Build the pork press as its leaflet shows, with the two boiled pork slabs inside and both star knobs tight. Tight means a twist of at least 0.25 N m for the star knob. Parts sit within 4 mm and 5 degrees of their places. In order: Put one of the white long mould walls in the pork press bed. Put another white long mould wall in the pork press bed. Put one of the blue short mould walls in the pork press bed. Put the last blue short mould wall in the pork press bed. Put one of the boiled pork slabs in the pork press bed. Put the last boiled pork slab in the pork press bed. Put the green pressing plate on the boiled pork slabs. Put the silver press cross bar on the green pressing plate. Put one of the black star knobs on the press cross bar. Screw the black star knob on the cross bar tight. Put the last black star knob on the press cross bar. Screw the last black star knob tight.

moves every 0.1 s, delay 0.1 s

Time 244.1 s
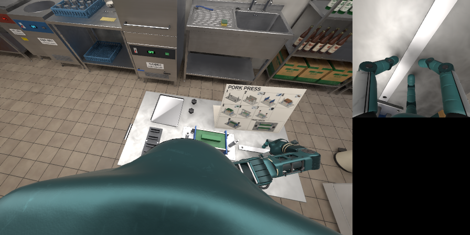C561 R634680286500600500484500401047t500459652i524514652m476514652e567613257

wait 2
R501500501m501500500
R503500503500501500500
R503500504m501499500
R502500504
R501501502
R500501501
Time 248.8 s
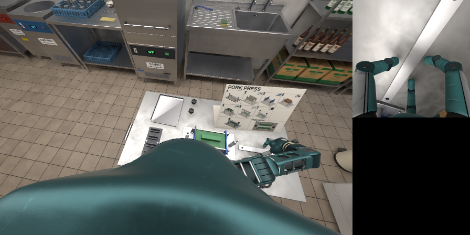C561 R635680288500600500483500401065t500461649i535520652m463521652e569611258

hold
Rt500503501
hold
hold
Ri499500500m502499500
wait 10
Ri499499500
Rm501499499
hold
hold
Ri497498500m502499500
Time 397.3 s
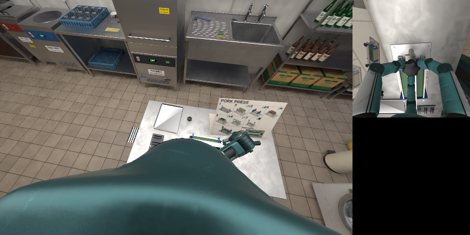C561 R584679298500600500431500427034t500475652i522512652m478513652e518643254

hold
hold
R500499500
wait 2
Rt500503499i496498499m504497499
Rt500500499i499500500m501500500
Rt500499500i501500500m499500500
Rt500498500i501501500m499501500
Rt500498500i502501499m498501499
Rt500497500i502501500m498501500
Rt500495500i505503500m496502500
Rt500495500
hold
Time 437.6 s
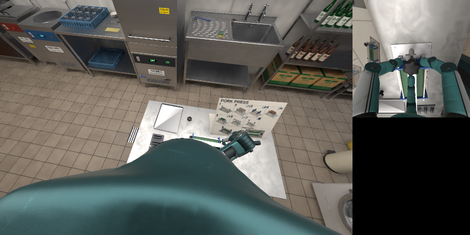C561 R584679299500600500431500427047t500468652i528516652m472516652e518643254

R499500500500478500500
R500500499500457500500
R501500500500444500500
R502500500500442500500i501500500
R502500500500442501500
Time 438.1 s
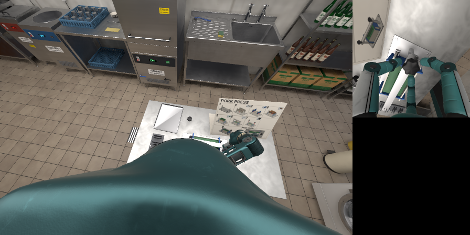C561 R584679299500600499494499400048t500468652i528516653m472516652e525641256

R501500500501446501500
R500499501501465501500
R500499501500486500500
hold
hold
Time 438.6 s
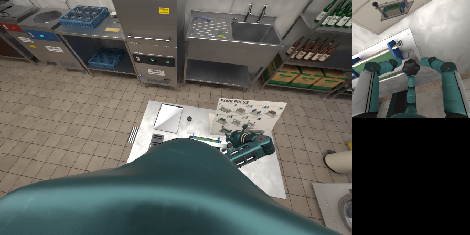C561 R584679299500600500545500411048t500468652i528516653m472516652e533638258

Rt500502500i497498500m502499500
Rt500505500i495497500m504498500
hold
Rt500505500i495497500m504498500
Rt500505500i495497500m504498500
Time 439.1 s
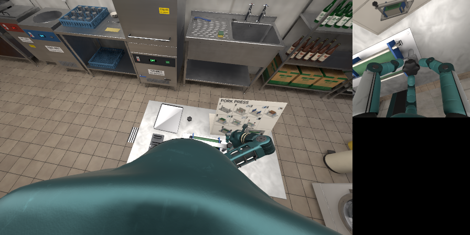C561 R584679299500600500544500410039t500473652i524514653m475514652e533638258

Rt500505500i495497500m499500500
Rt500501500i498499499m501500500
Rt500504498i494496497m506497498
Rt500506497i490495495m511494496
hold
R500500499500503500500t500506497
R500500499500517500500t500507497i489494495m510494496
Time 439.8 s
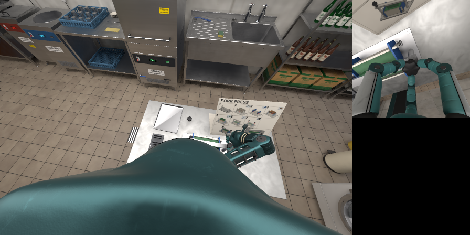C561 R584679299500600500544500410034t500475652i521512652m477513652e533638258

R500500499500532500500t500508497m511494495
R500499500500541500500
R500499500500543500500
R500499500500543499500t500509497
R499499500500543499500i489494495m511493495
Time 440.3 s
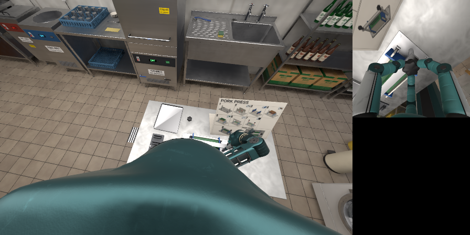C561 R584679298499600500486499401033t500475652i521512652m477513652e524641255

R499499500500544499500
R500499500500541500500
R500499500500526500500
R500499501500510499500
hold
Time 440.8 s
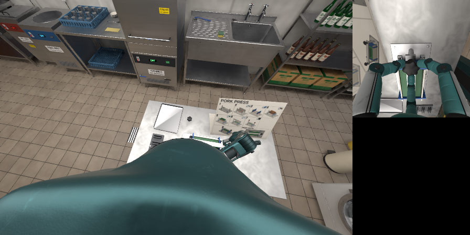C561 R584679298499600500431499427033t500476652i521512652m477513652e518643254

R500499500500500500500
Rt500506498i491495497m508495497
Rt500502499i497498499m503498499
Rt500499500i501500500m499500500
Rt500499500i501501500m499501500
Rt500498500i502501500m498501500
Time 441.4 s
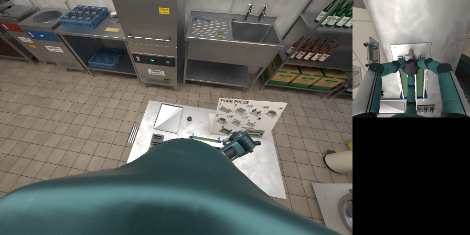C561 R584679298500600500431500427037t500474652i523513652m476514652e518643254

Rt500498500
Rt500495500i505503500m496502500
Rt500495500
Rt500496500
hold
R500500500500496500500t500499500
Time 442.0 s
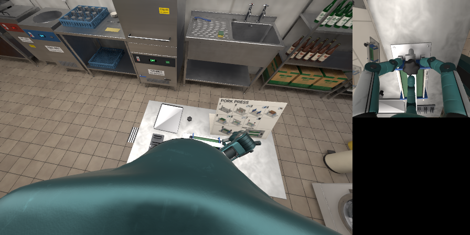C561 R584679298500600500431500427047t500468652i527516653m472516652e518643254

R500501500500478500500
R500501500500457500500
R500500500500445500500i501500500
R501499500500442500500
R501500500501442501500
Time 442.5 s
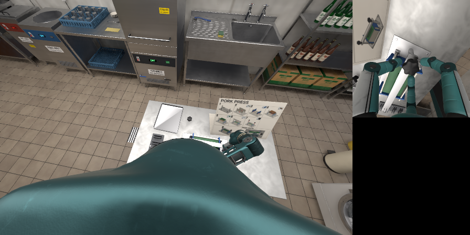C561 R584679298500600499494499400048t500468652i528516653m472516652e525641256

R500500500501446501500
R500500500501465501500
R500500500500485500500
R500501500
hold
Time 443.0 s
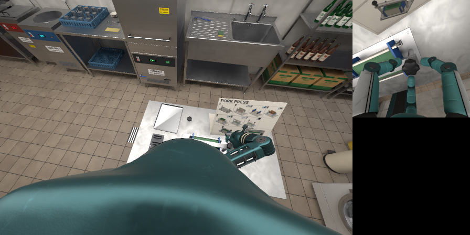C561 R584679298500600500545500411048t500468652i528516653m472516652e533638258

hold
hold
Rt500502500i497498500m502499500
Rt500504500i495497500m504498500
hold
Rt500504500i495497500m504498500
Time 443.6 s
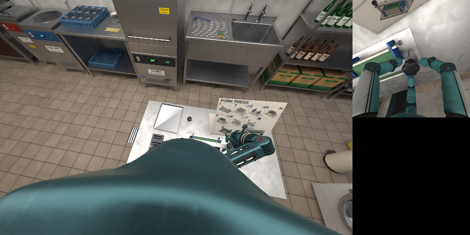C561 R584679298500600500545500411043t500470652i525515653m474515652e533638258

Rt500504500i495497500m504498500
Rt500499500i495497500m504498500
R500500500500503500500t500501500i498499499m501499500
R500500500500517500500t500505499i494496497m506497498
R499500500500533500500t500509497i489494494m510494495
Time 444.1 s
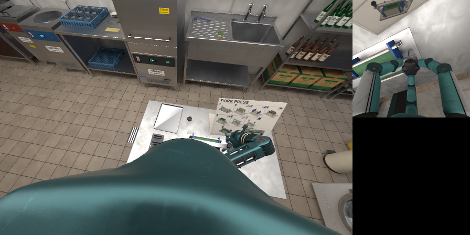C561 R584679298500600500537500407037t500472653i522513653m476514653e531638258

R499500501500542500500t500507497i491495496m509495496
R499500501500543500500t500506497i492495496m509495496
R499499501500543500500t500506497i491495496m509495496
R500499501500543499500t500507497i489494495m511494495
R500499501500543499500
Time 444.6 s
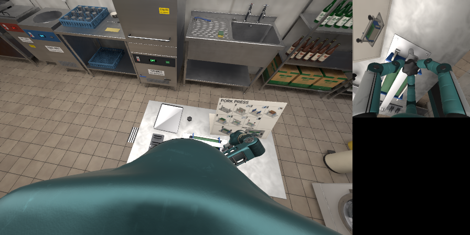C561 R584679298499600500464499407032t500475651i520511651m478512652e521642255

R500499501500541499500i490494496
R500499501500527499500
hold
hold
hold
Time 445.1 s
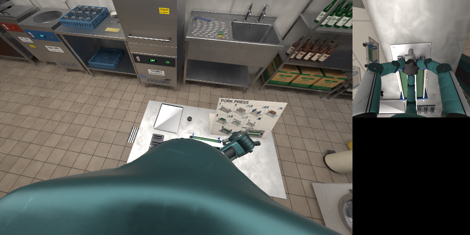C561 R584679298500600500431500428032t500475651i520511652m479512651e518643254

Rt500504499i495497498m505497498
Rt500499500i500500501m501500500
Ri501500500m499500500
Rt500498500i501501500m499501500
Rt500498500i501501499m498501500
Rt500497500i502501500m498501500
Ri503502500m497502500
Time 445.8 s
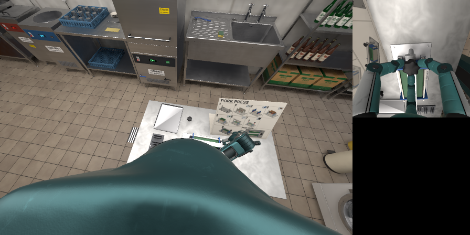C561 R584679298500600500431500427037t500473651i522513652m476514652e518643254

Ri503501500
Rt500499500i504502500
Rt500498501m498501500
R500500500500488500500t500497501i503502500
R500500500500466501500
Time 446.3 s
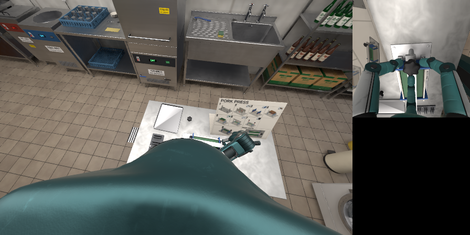C561 R584679299500600500432500427045t500470652i527515652m473515652e518643254

R500500499500449501500
R501500500500443500500m499501500
R501500500501443500500
R501500501501442500500
R500499501501454501500
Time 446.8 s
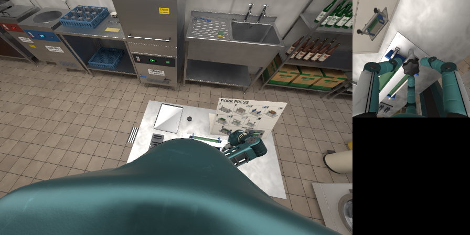C561 R584679298500600500515500401048t500468652i528516652m472516652e529639257

R500499501500476501500
hold
hold
hold
hold
